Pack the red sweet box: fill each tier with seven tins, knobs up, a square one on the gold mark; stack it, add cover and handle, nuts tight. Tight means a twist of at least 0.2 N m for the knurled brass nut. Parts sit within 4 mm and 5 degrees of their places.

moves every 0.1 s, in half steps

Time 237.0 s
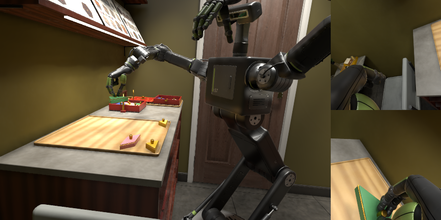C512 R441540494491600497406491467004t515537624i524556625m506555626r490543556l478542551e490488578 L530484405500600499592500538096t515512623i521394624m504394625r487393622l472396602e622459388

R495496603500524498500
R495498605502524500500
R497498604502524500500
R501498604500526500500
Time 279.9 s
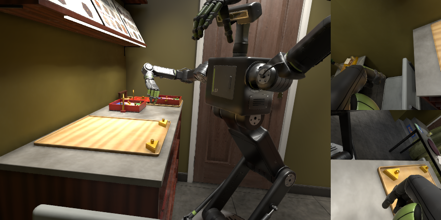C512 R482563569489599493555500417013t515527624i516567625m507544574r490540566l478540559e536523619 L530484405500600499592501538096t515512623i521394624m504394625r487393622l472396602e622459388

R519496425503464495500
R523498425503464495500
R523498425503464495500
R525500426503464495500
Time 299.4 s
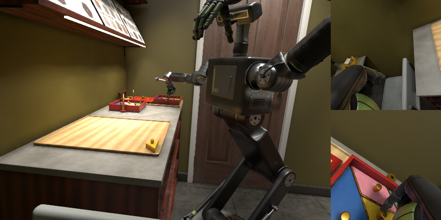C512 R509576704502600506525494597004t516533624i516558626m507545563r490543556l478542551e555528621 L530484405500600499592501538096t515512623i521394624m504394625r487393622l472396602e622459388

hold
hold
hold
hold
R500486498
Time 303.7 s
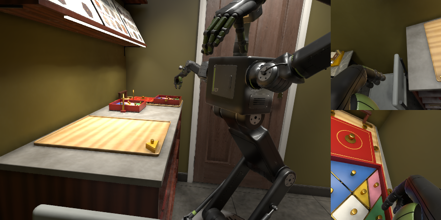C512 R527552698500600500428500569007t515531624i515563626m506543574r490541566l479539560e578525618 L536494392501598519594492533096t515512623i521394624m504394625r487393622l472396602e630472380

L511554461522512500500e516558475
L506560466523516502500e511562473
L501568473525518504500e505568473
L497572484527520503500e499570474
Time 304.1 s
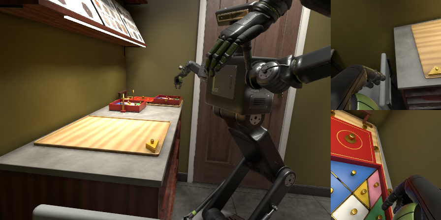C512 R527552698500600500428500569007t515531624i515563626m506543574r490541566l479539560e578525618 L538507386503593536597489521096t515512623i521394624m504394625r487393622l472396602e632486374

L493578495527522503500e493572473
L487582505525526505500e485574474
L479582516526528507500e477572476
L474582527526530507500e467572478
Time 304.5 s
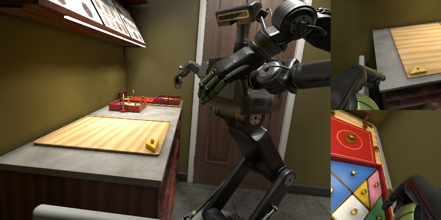C512 R527552698500600500428500569007t515531624i515563626m506543574r490541566l479539560e578525618 L536524388508585553600491500096t515512623i521394624m504394625r487393622l472396602e628502368

L468576538524534510500e460568479
R498498498 L464578547523536512500e449572479
L451572552515540517500e434570482
L437566554507546525500e416562485
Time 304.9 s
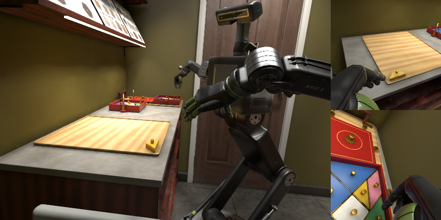C512 R527552698500600500428500569007t515531624i515563626m506543574r490541566l479539560e578524618 L529540399516576562596503472096t515512623i521394624m504394625r487393622l472396602e617518364

L430558560500548531500e402552489
L428552564494548532500e396542497
L427546568490550532500e391530502
L432538572487550531500e388514508
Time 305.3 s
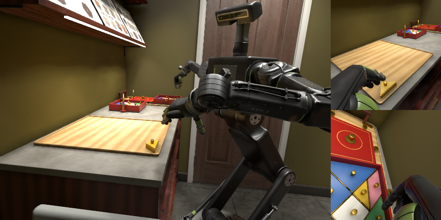C512 R527552698500600500428500569007t515531624i515563626m506543574r490541566l479539560e578525618 L514552413520583553576521439096t515512623i521394624m504394625r487393622l472396602e594527363

L436534573483550530500e391502516
L442530572481548530500e396490521
L450528568481548528500e403484526
L456524561480546526500e412478528
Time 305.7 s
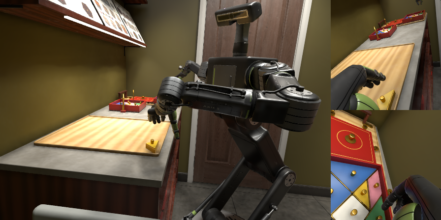C512 R527552698500600500428500569007t515531624i515563626m506543574r490541566l479539560e578525618 L502559428518592534543524413096t515512623i521394624m504394625r487393622l472396602e571526368

L461520554480542526500e420470531
L466518545480538522500e429468531
L470514538481536520500e437466532
L475514531483534517500e445470533
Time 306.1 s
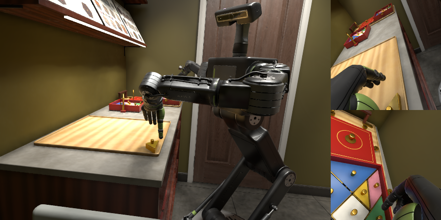C512 R527552698500600500428500569007t515531624i515563626m506543574r490541566l479539560e578525618 L494564438509598516511515402096t515512623i521394624m504394625r487393622l472396602e555520374

L478508524484528515500e456470528
L483508517484524513500e466474525
L486506513488520510500e471478522
L490502510491514508500e477480518
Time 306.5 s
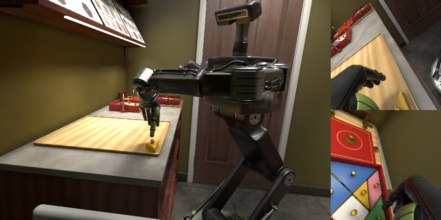C512 R527552698500600500428500569007t515531624i515563626m506543574r490541566l479539560e578525618 L490566442501600504491504400096t515512623i521394624m504394625r487393622l472396602e547514380

L495504505495508505500e486490511
L496496501496504503500
L500500498
hold
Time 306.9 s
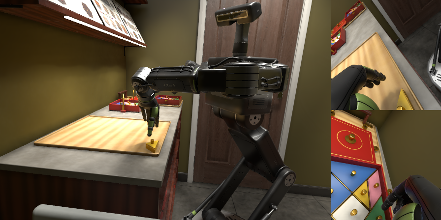C512 R527552698500600500428500569007t515531624i515563626m506543574r490541566l479539560e578525618 L489566442499600500487500401096t515512623i521394624m504394625r487393622l472396602e545512382

hold
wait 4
L501498496
Li499500500m500513500r500505501
Li497500500m500539491r500528499l501515506
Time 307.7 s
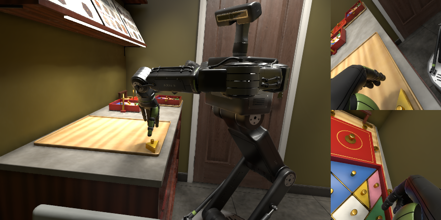C512 R527552698500600500428500569007t515531624i515563626m506543574r490541566l479539560e578525618 L489566442500600500487500401096t515512623i521394624m504396625r487394622l472396602e545512381

Li495500500m501557468r501560478l505546502
Li495500500m502547454r502559452l507563478
Lm502523460r504535447l506548454
Ll504520457
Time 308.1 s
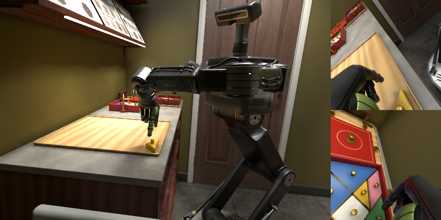C512 R527552698500600500428500569007t515531624i515563626m506543574r490541566l479539560e578525618 L489566442499600500487500401072t515512623i515395624m506456578r490460573l479463573e545512381

Lm500501492r500500488l500501478
Lr500500497l501500496
Lm500500499l501500498
Lt500499501i500502501l501499498
L500502498t500488502i500517502
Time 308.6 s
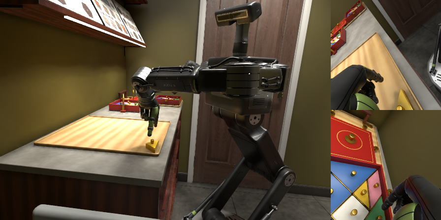C512 R527552698500600500428500569007t515531624i515563626m506543574r490541566l479539560e578525618 L489566442499600500487500401072t515512623i515395624m506456574r490460566l479462561e545512381

L500506498t500488501
L500512498t500487501i500513500
L500518498502502502500t500492500i500509499
L499522496i500511500
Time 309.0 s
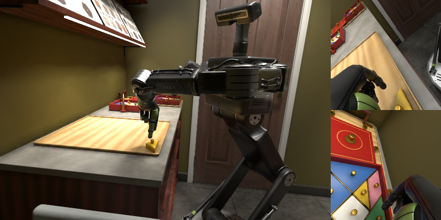C512 R527552698500600500428500569007t515531624i515563626m506543574r490541566l479539560e578525618 L489568442500600500487500401049t515498627i515412625m506456574r490460566l479461560e545514382

L499524494t500497498i500512500
L499524496t500491499i500512500
L500524498t500489500i500512500
L500522498t500488500i500505500
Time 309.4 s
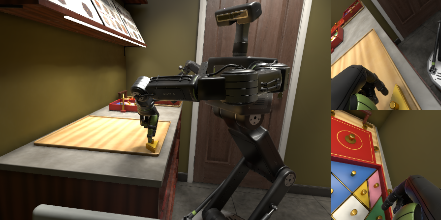C512 R527552698500600500428500569007t515531624i515563626m506543574r490541566l479539560e578525618 L488573442499600501486501401035t515491624i515426625m506456574r490460566l479461560e545517382

L500520498t500489500i500505500
L500512498t500490500
L500508498t500497500i500501500
Lt500492498i501511497m500500499r500499499l500500499
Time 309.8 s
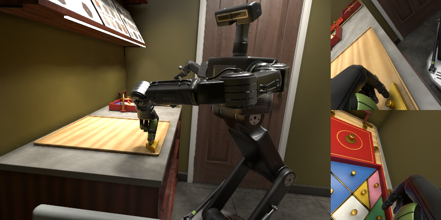C512 R527552698500600500428500569007t515531624i515563626m506543574r490541566l479539560e578525618 L488577442499600501486501401019t515478624i515432626m506456574r490460566l479461560e545519382

Lt500496500i500501500m500501500r500499500
Lm500500501
Lt500496500i500503500m499500500
Lt499500500i499500500m500499500
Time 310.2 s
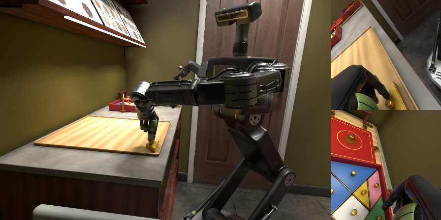C512 R527552698500600500428500569007t515531624i515563626m506543574r490541566l479539560e578525618 L488578442499600501486501401013t515474624i516435625m506457575r490459566l479461559e545519382

Lt500496500i500504500r500501500
L502500500i500502501
Lt500496500i500504500
Lt500496500i501505500
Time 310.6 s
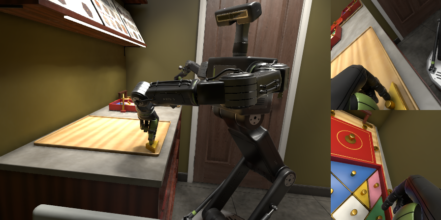C512 R527552698500600500428500569007t515531624i515563626m506543574r490541566l479539560e578525618 L488578442499600501486501401007t515470624i516439626m506456574r490460566l479461559e545519382

Lt500496500i501505500
Lt500496500i501505500
Lt500499500i500503499
Lt500494498i500506497m500501498r500499499l500500499
Lt501490497i502510496m500500497r500500497l500500497
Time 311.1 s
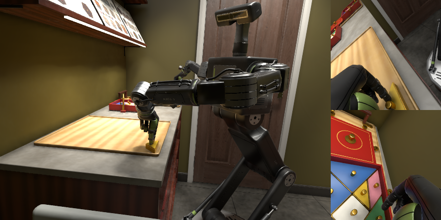C512 R527552698500600500428500569007t515531624i515563626m506543574r490541566l479539560e578525618 L488578442499600501486501401004t515468625i516442626m506456574r490460566l479461559e545519382

Lt501489496i502510496l501500497
Lt501489497i502511497m500500497r500500497
Lm500500497r500500497l501499498
Li501511496m500500497l500500498
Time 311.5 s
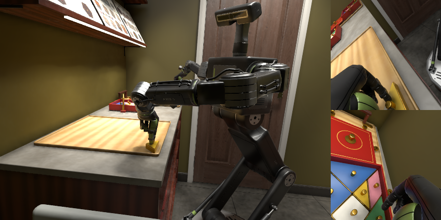C512 R527552698500600500428500569007t515531624i515563626m506543574r490541566l479539560e578525618 L488578442499600501486501401003t515467624i516443626m506456570r490460562l479461556e545519382

Lm500500497r500500497l500500498
Lm500500497r500500497l500500498
hold
Lt501492498i501506498m500500497r500499498l500499498
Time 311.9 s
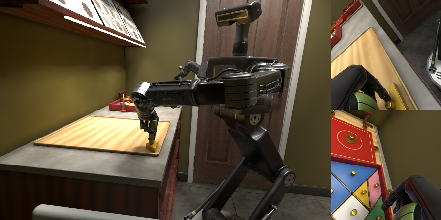C512 R527552698500600500428500569007t515531624i515563626m506543574r490541566l479539560e578525618 L488578442499600501486501401003t515467624i516443625m506456566r490460559l479460553e545519382

Lt501495499i501504499
Lm500500499r499498500l500499500
Lm500500501
Ll500500501
L502496498
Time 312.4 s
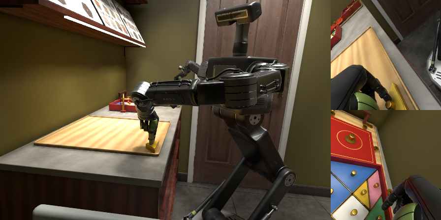C512 R527552698500600500428500569007t515531624i515563626m506543574r490541566l479539560e578525618 L488578442499600501486501401003t515467624i516442626m507456566r490458558l478459553e545519382

L502492498
L500486498
L500480498e498482500
L502472498
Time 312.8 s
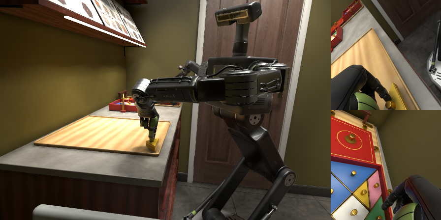C512 R527552698500600500428500569007t515531624i515563626m506543574r490541566l479539560e578525618 L488574442499600501486501401003t515467624i516442626m507456566r490458558l478459553e545517382

L502466498500498500500
L502468500500490500500
L504472501500480500500
L506478501500474500500
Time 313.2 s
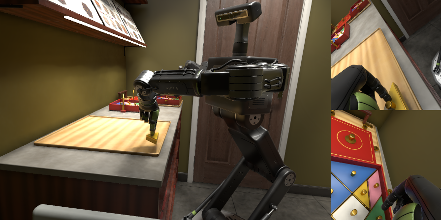C512 R527552698500600500428500569007t515531624i515563626m506543574r490541566l479539560e578525618 L489568442499600501496501400003t515467624i516442626m507456566r490458558l478459553e547514380

L508482501500472500500
L511482502500470500500
L513482504500470500500
L513482504500472500500e522474486
